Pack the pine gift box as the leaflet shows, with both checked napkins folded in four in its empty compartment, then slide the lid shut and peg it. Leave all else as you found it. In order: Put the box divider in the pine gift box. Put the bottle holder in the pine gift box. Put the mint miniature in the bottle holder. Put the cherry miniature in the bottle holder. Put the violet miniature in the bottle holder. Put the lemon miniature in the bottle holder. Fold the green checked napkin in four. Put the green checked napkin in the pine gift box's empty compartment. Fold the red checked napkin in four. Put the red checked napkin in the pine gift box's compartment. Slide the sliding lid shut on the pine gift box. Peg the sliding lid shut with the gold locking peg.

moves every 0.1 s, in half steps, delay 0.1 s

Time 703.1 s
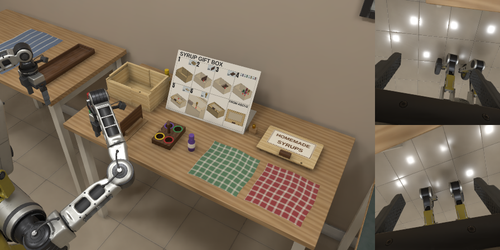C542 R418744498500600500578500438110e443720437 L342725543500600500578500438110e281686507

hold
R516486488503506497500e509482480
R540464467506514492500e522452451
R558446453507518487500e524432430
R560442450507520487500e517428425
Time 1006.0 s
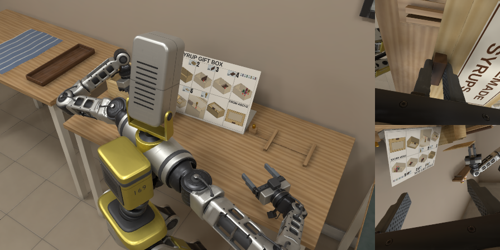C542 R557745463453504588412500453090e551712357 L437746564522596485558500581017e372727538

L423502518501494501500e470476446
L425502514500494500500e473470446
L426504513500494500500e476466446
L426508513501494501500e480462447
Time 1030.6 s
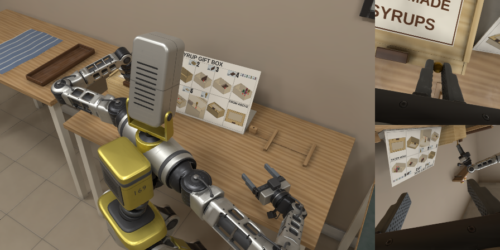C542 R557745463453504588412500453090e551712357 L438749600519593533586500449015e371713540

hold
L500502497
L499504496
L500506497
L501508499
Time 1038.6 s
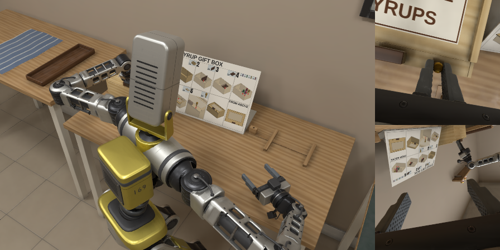C542 R557745463453503588412500453090e552711358 L438756600520592533586500449015e370713538

L500502497
L500498497
L500496497
L500494497
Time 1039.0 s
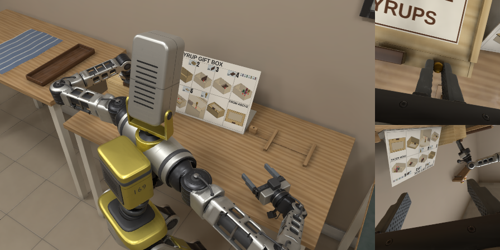C542 R557745463453504588412500453090e552711358 L438756600519592533586500449015e370713538

L500494497
hold
hold
L500500497
L500504497
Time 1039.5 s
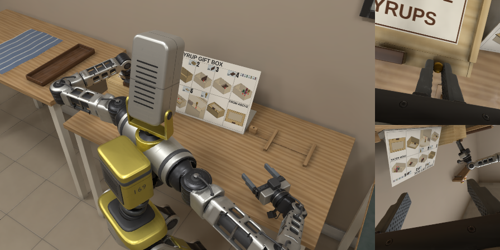C542 R557745463453504588412500453090e552711358 L438755600519593533586500449015e370713538

L500506497
L500508497
L500508497e501508501
L500508497
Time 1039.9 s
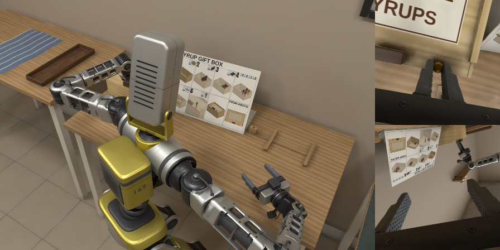C542 R557745463453504588412500453090e552711358 L438756600519592533586500449015e370712538

hold
hold
hold
L501506499497500500514
L501502499497500500513
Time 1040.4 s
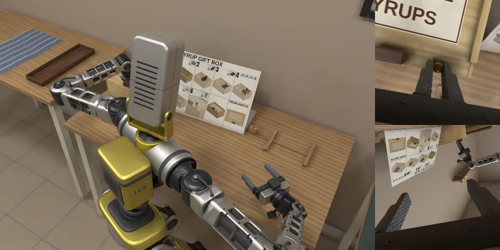C542 R557745463453504588412500453090e552711358 L438756600519592533586500449015e370714538

L500500500499500501500
L500496500499500501508
hold
L500498500
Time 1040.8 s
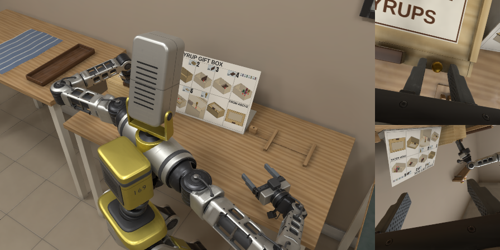C542 R557745463453504588412500453090e552711358 L438756599519593532586500449036e370713539

hold
L499496499
L496484496
L493470490
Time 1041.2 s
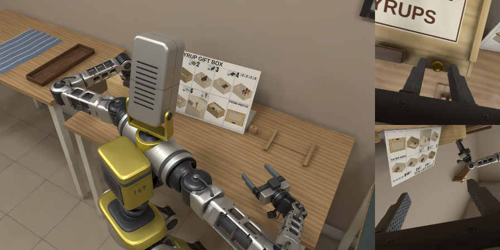C542 R557745463453504588412500453090e552711358 L438755599519593532586500449036e370713538

L492464489
L490464487500500500509
L486466474
L481468460497500503510
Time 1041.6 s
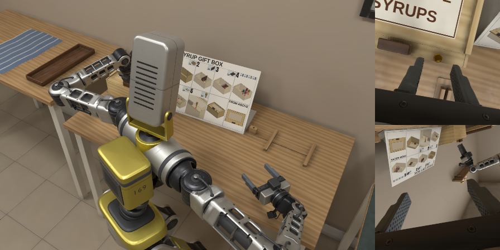C542 R557745463453504588412500453090e552711358 L436747596519593532586500449045e369713537

L480470456e491512479
L480470456496500501508
L478470457494500503500
L478470457494500503509
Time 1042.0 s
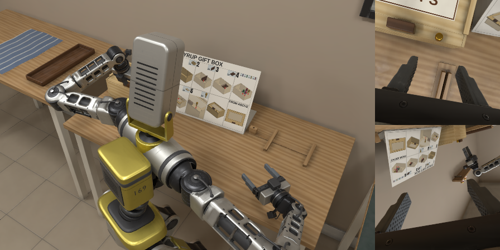C542 R557745463453504588412500453090e551712357 L431740587518594530586500449061e367715532

L478470457494500503500
L480474461
L486484477e495492483
L496496493499500501500
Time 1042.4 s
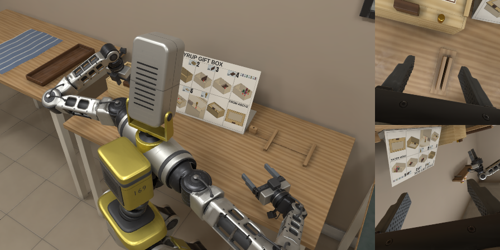C542 R557745463453504588412500453090e551712357 L427734578516595527586500449070e365716527

hold
hold
hold
hold
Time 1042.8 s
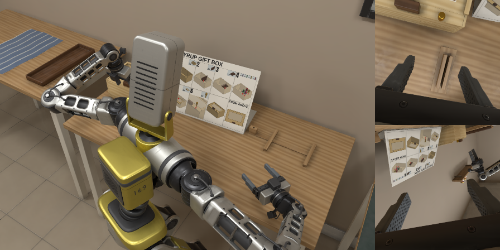C542 R557745463453504588412500453090e551712358 L427734578516595527586500449070e365715526

hold
hold
hold
hold
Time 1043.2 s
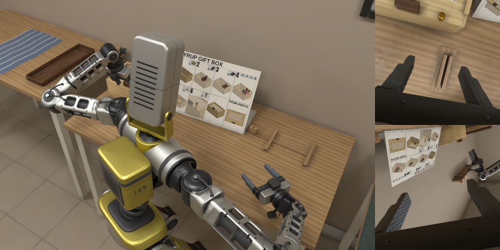C542 R557745463453504588412500453090e551712358 L427734578516595527586500449070e365714526

hold
hold
hold
hold
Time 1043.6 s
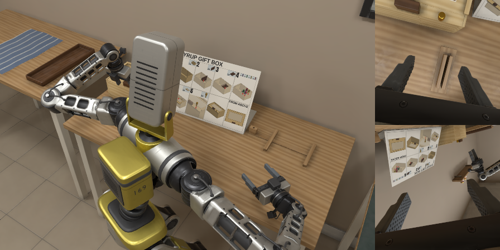C542 R557745463453504588412500453090e551712358 L427734578516595527586500449070e365714526

done
